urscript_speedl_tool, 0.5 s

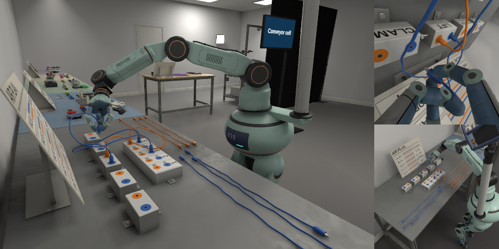R -322 261 786, 17 59 -79, 15 -81 -57, 18, tips 0 28 103, 11 -4 141, -11 -2 141. Base. Camera 390, 0 30 95, 100 -1 0

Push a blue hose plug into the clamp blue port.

speedl(in_tool([0.001, -0.044, 0.044, -0.01, 0.03, 0.03]), a=5)
rq_move(227)
set_thumb([0.000, 0.000, 0.000])
set_index([0.000, 0.000, 0.000])
set_middle([0.000, 0.000, 0.000])
set_base([0.000, 0.000, 0.000])
